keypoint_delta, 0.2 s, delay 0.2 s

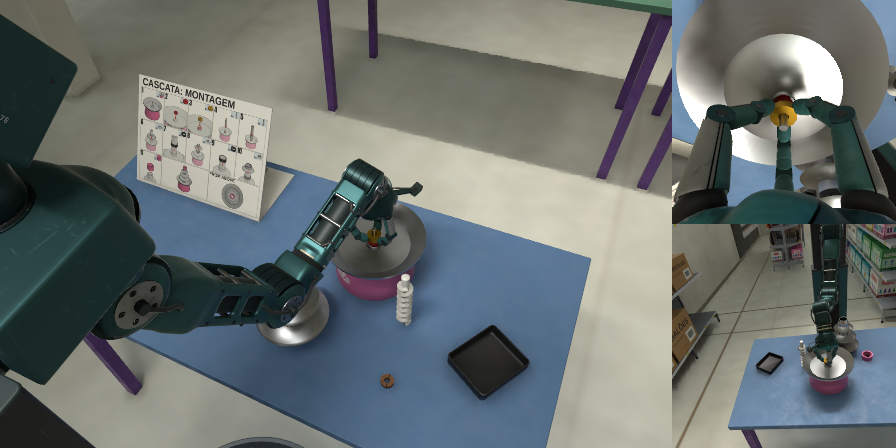R 20 929 770, -1 100 -1, -33 -1 -94, 26, tips 0 -21 151, 18 10 151, -19 11 152. Camera 1781, -5 75 65, 100 7 0

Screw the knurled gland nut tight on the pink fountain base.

R499497501511500503495502500t500498500i501500500m498501500
